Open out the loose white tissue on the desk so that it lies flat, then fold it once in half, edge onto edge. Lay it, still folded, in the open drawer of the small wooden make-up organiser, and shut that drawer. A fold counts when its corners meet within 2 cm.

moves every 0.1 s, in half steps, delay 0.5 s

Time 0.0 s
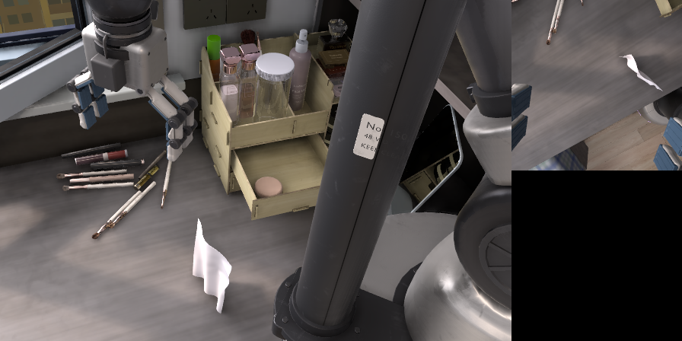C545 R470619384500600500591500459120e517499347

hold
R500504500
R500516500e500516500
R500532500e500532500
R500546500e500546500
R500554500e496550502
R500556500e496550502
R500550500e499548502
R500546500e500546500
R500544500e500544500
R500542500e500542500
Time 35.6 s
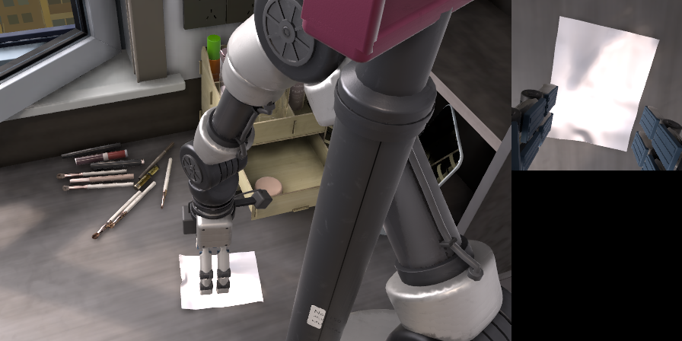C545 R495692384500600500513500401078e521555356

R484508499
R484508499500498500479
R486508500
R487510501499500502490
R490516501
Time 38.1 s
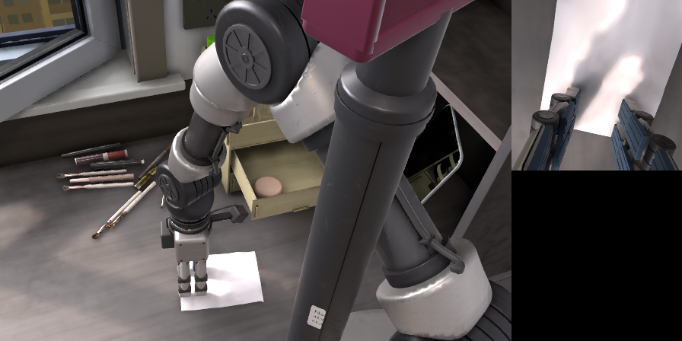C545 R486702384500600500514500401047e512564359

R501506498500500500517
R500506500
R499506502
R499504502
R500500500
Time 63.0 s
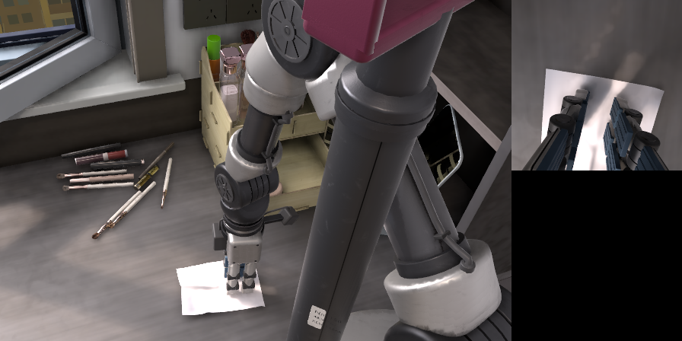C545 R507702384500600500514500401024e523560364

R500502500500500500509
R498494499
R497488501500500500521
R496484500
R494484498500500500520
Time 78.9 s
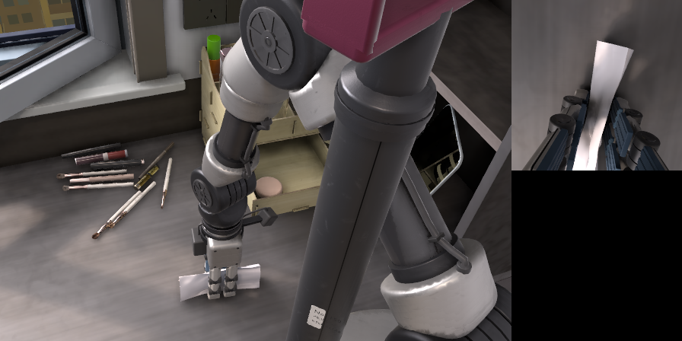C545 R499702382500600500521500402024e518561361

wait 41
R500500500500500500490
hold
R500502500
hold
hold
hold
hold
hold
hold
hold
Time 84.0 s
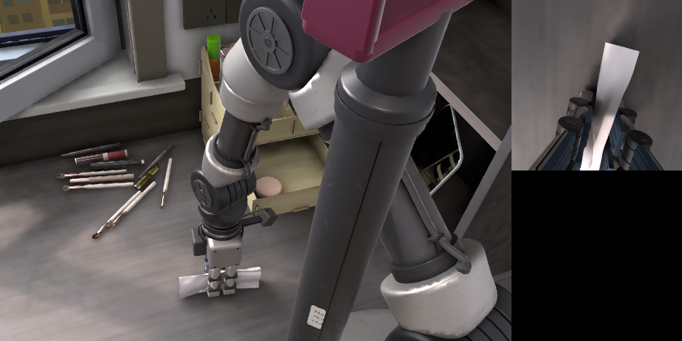C545 R499702382500600500521500402014e518561361

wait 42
R500500500500500500493
R500500500500500500493
R500500500500500500493
R500500500500500500495
hold
hold
hold
hold
hold
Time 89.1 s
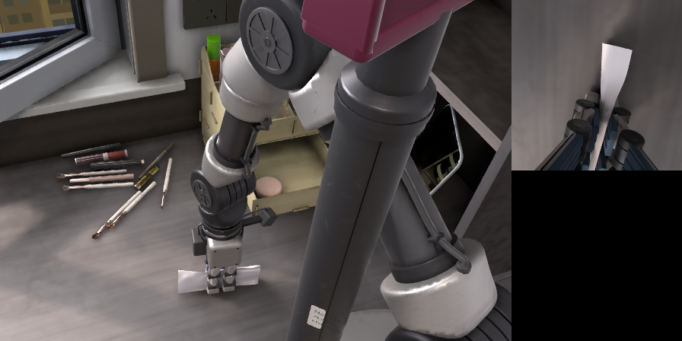C545 R499702382500600500521500402003e518561361

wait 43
R500500500500500500508
R500498500500500500530
hold
hold
hold
hold
hold
R500496500
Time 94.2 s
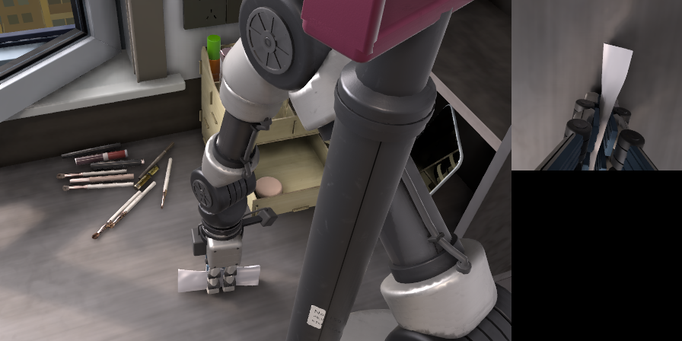C545 R499702382500600500521500402007e518561361

R500478500
R504460500
R527456506
R551468509
R562484511
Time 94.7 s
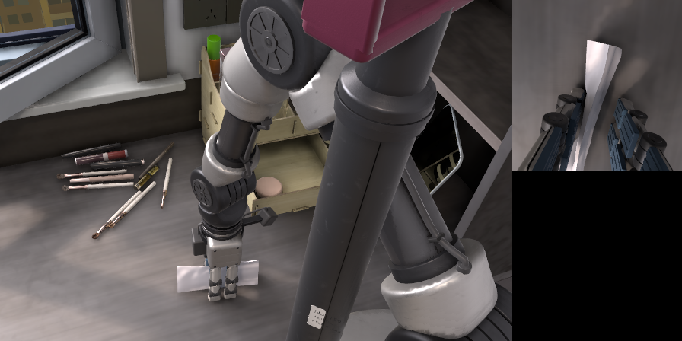C545 R499702382500600500521500402032e518561361

R556492509
R535498505
R515500502
hold
hold
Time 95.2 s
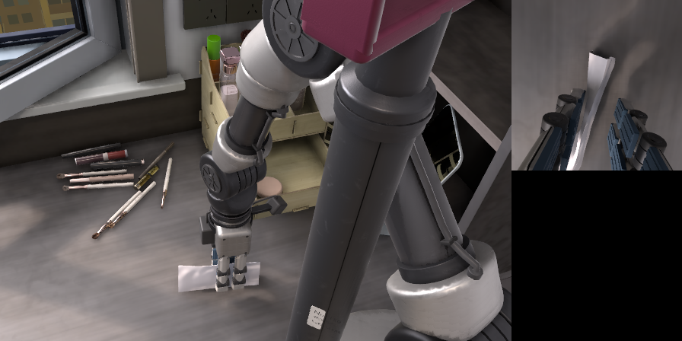C545 R504695383500600500521500402032e524555358

hold
R498502503500510500500
R497502505500520500500
R498502506500526500500
R498502506500524500500
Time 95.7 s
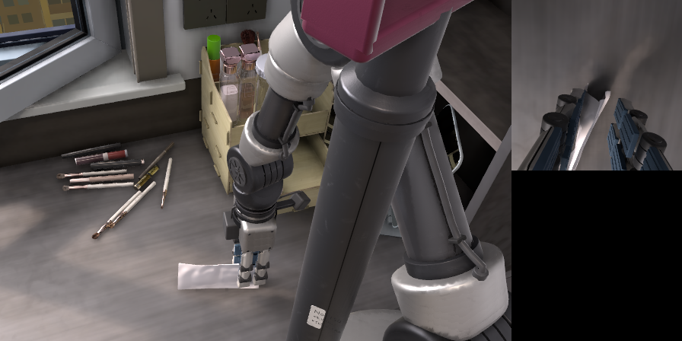C545 R512694384500600500521500402032e529553359

R498502503500516500500
hold
hold
R500500500500500500468
hold
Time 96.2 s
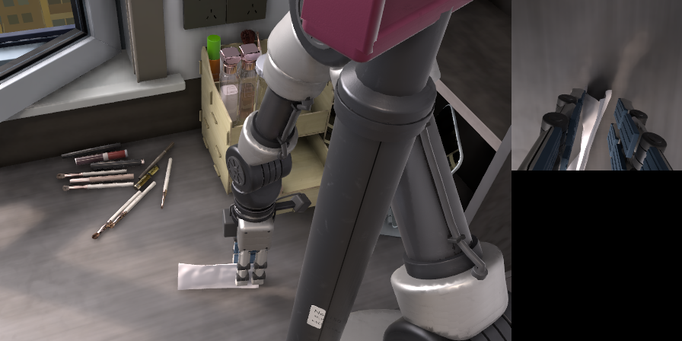C545 R511694385500600500510500401032e528553360

hold
hold
hold
hold
hold
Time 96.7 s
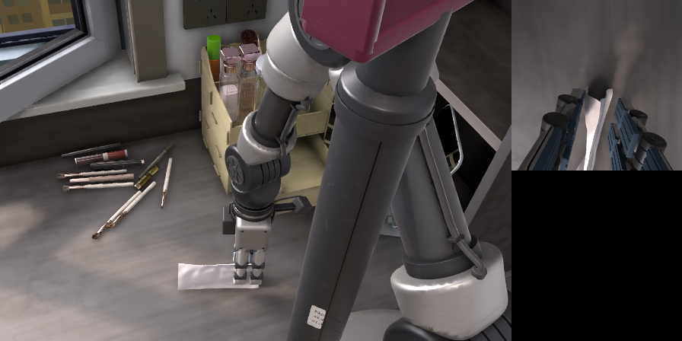C545 R511694386500600500503500400032e528554360

hold
hold
hold
hold
hold
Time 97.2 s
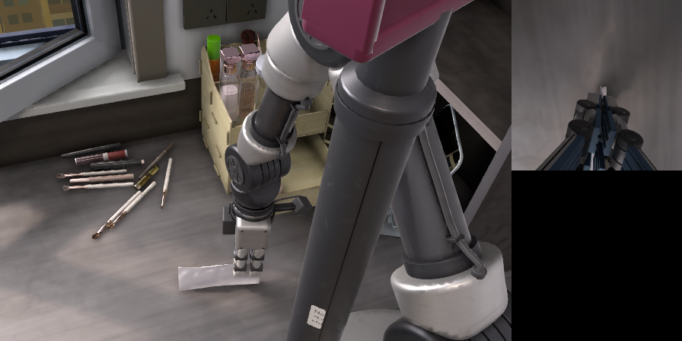C545 R511694386500600500503500400002e528554360

R500500500500500500530
hold
hold
hold
hold
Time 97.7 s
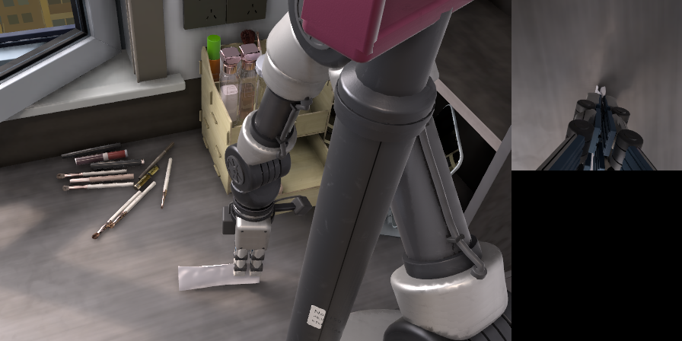C545 R511694386500600500503500400002e528554360

hold
hold
hold
hold
hold
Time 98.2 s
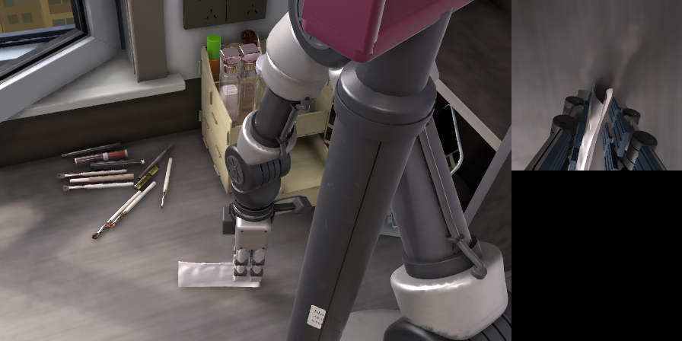C545 R511694386500600500503500400025e528554360

R481498500
R461496501500500500504
R438494501
R428496501
R421498502
R421502504
R432506502
R448508503
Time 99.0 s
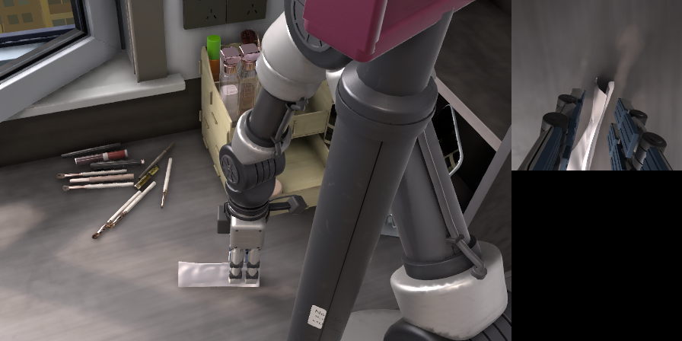C545 R508694386500600500503500400033e527554359

R473506502
R489502502
hold
hold
R500510500500500500513
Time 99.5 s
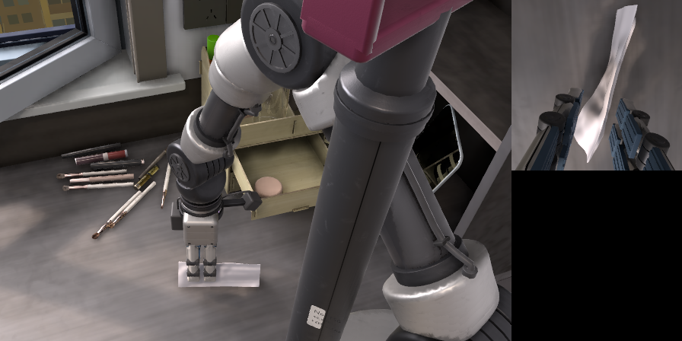C545 R490694386501600500503500400036e517558357

R500522500500500500514
R500536500
R499540502
R502528501
hold
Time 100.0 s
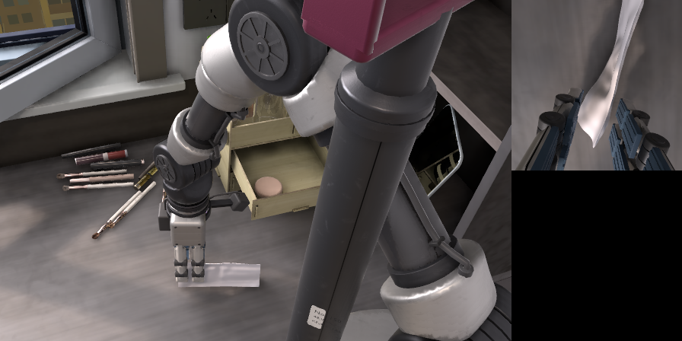C545 R486694386500600500503500400036e515559357

R500500500
R500500500500500500460
R500500500500500500460
R500500500500500500460
R500500500500500500460
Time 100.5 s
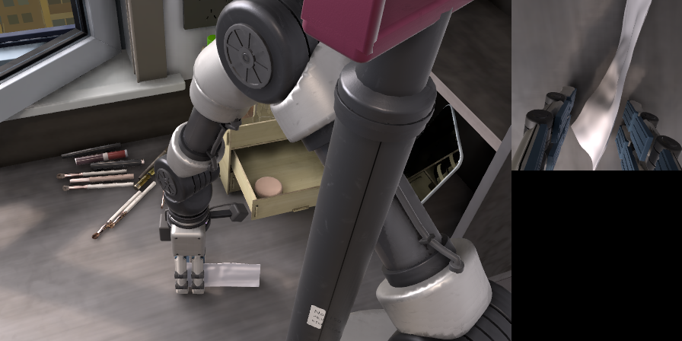C545 R486702387500600500503500400050e512564360

R500500500500500500490
R500500500500500500490
R500500500500500500490
R500500500500500500490
R500500500500500500490
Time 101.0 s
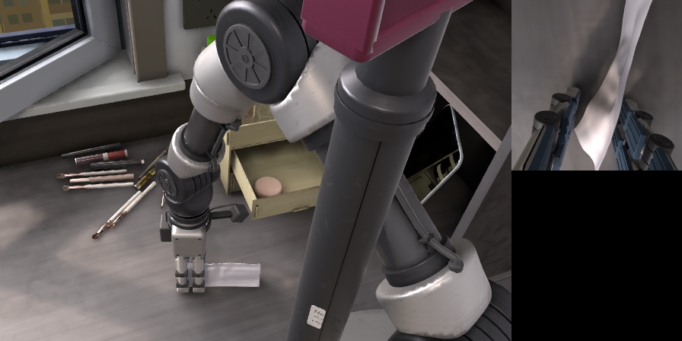C545 R486702387500600500503500400037e512564360

R500500500500500500492
R500500500500500500492
hold
R500500500500500500495
hold
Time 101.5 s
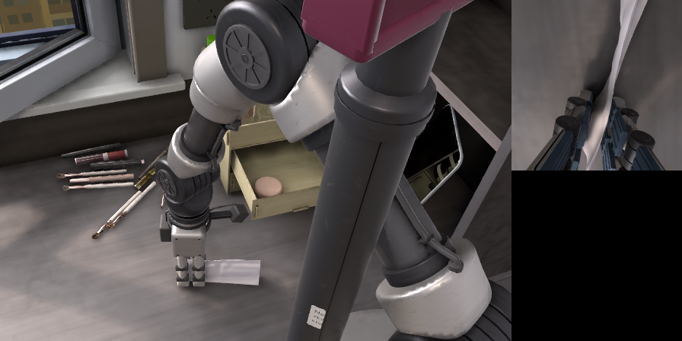C545 R486702387500600500503500400017e512564360

hold
hold
hold
hold
hold
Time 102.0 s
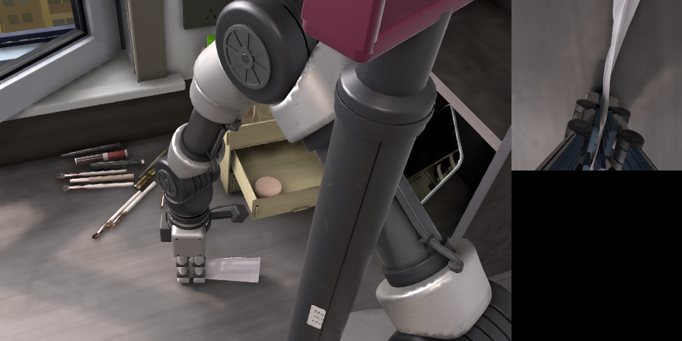C545 R486702387500600500503500400002e512564360

hold
hold
R500500500500500500530
hold
hold
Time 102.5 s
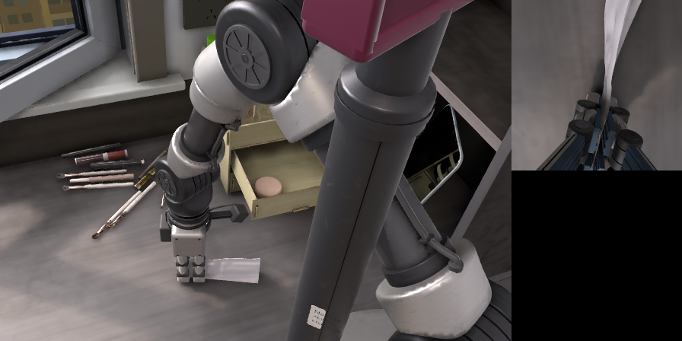C545 R486702387500600500503500400002e512564360

hold
hold
hold
hold
hold
hold
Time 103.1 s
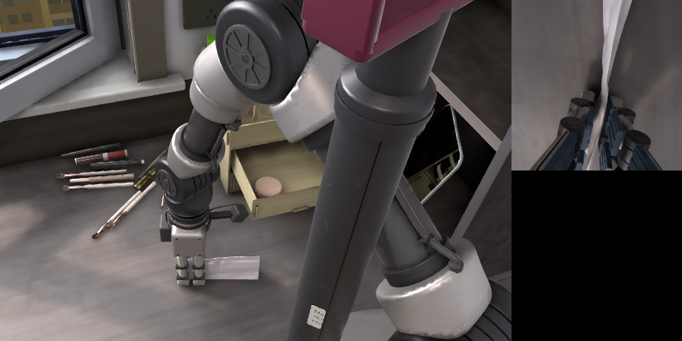C545 R486702387500600500503500400016e512564360

hold
R500484500
R499468502
R499458502
R502462501
R502474501
hold
R500500500500500500500
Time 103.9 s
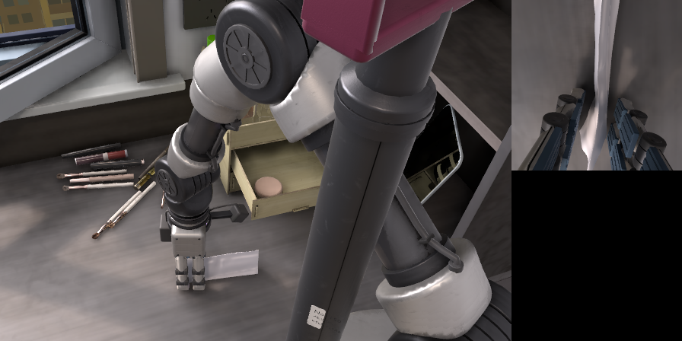C545 R486701387500600500503500400032e513564360

R500502500500500500468
hold
R500500500
hold
hold
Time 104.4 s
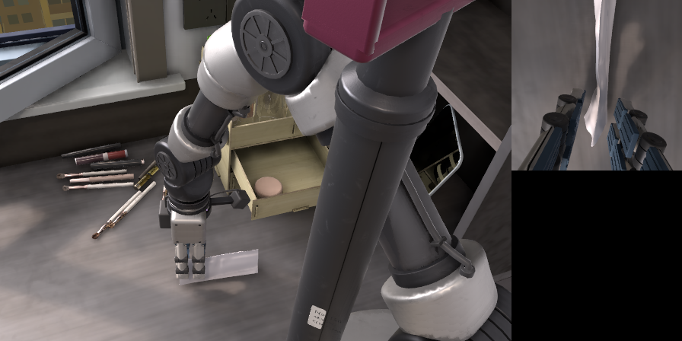C545 R486693387500600500503500400032e516559357

hold
hold
hold
hold
hold
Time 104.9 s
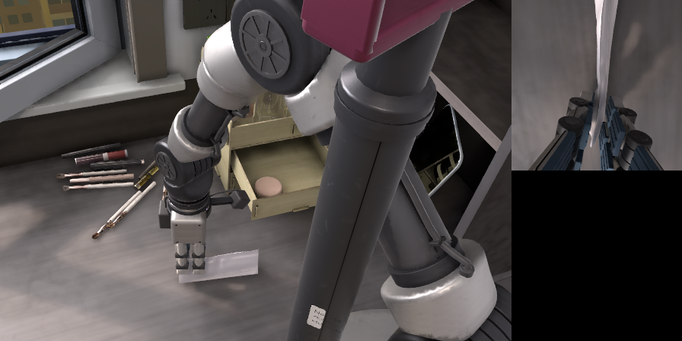C545 R486694387500600500503500400010e516559357

hold
hold
R500500500500500500528
hold
hold
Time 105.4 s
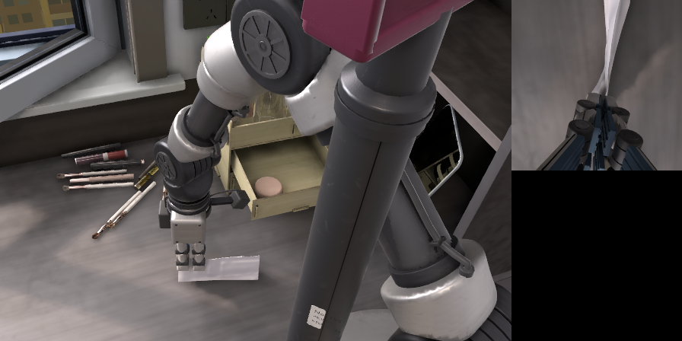C545 R486694387500600500503500400002e516559357

hold
hold
hold
hold
hold
hold
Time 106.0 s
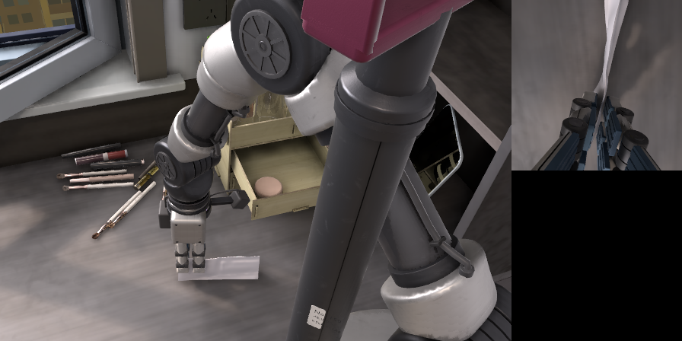C545 R486694387500600500503500400013e516559357

hold
R523498505500494500500
R547498511500488500497
R564496515500484500497
R557496515500484500500
R537498509500490500500
hold
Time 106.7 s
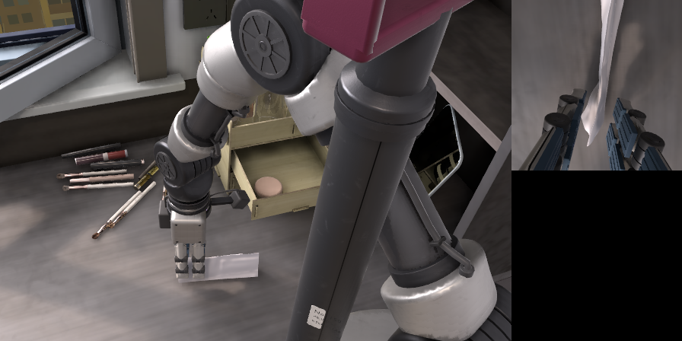C545 R486694387500600500504500400030e516559357

R502500501
hold
hold
hold
hold
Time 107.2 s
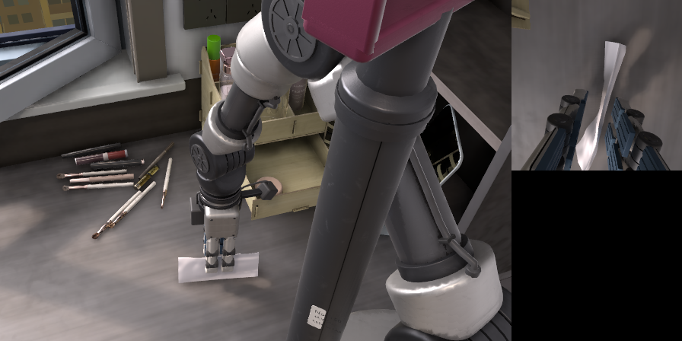C545 R498693390500600500514500401027e523556359

R500500500500500500473
hold
hold
hold
hold
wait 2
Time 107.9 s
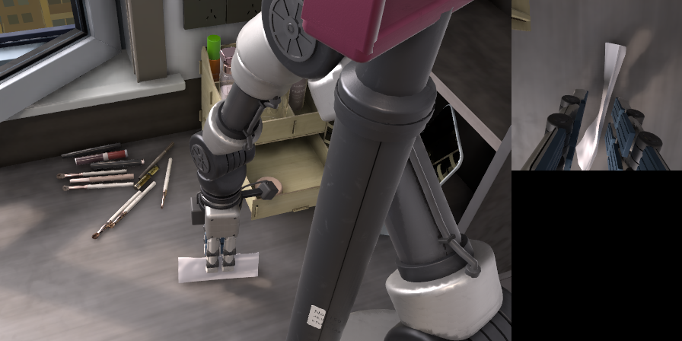C545 R498693390500600500514500401026e523556359

hold
hold
hold
R499498497
R500496496
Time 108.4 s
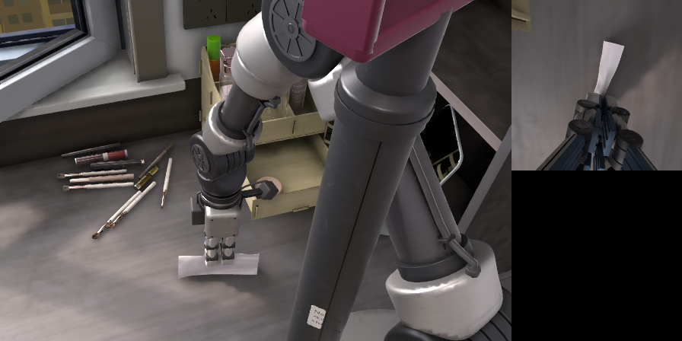C545 R498693390500600500514500401002e523556360

R500494488
R503496481
R504500472
R505506465
R506510464
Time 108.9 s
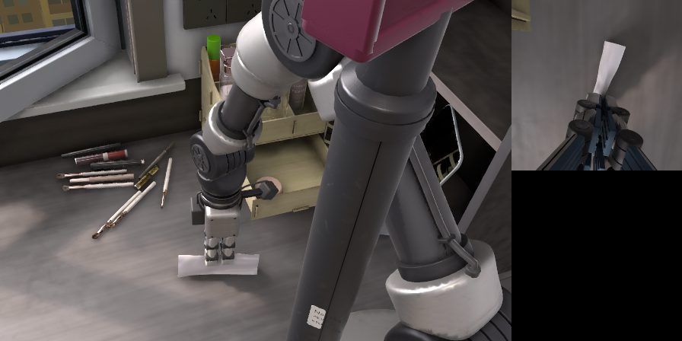C545 R498693390500600500514500401002e523556359

R505516465
R504520467
R504524472
R503524476
R503524481
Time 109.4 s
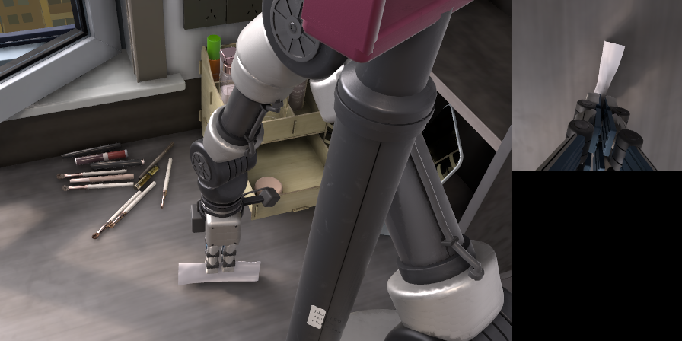C545 R499692385500600500514500401002e522555357

R502520485
R502516489
R502512494
hold
R498500499
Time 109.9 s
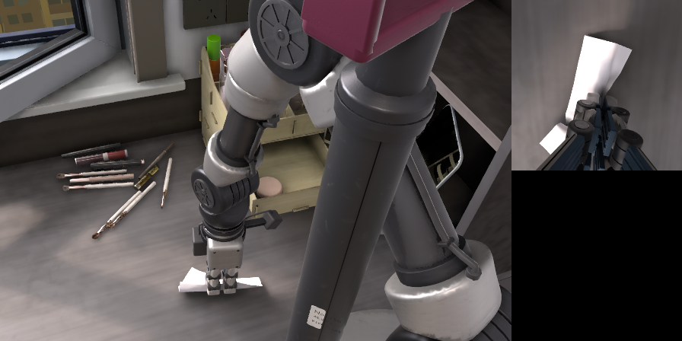C545 R500697377500600500514500401002e519556356

hold
hold
hold
R501494498
R501486498
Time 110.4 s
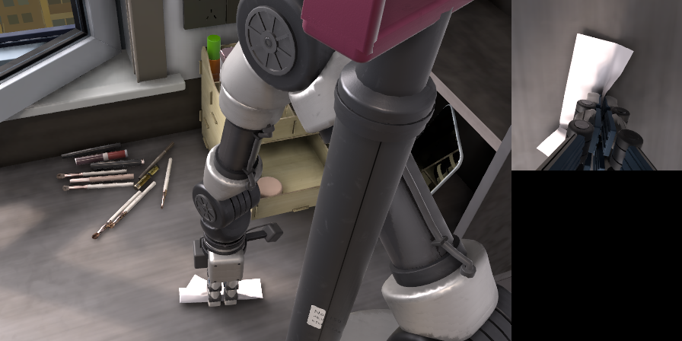C545 R500701375500600500514500401002e517558357

R501478498
R501478498
R499480497
R499484497
R499490497
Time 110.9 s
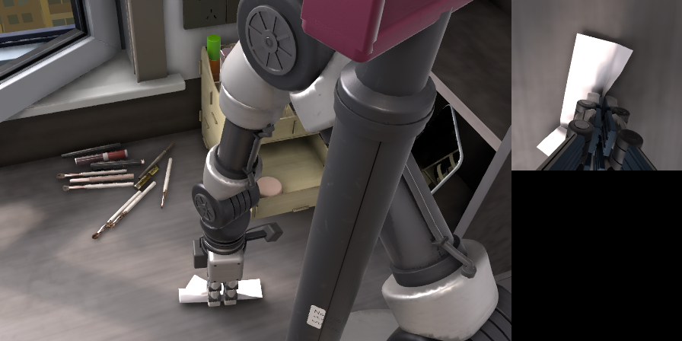C545 R500700374500600500514500401002e517558357

hold
hold
hold
R499484516
R496472533
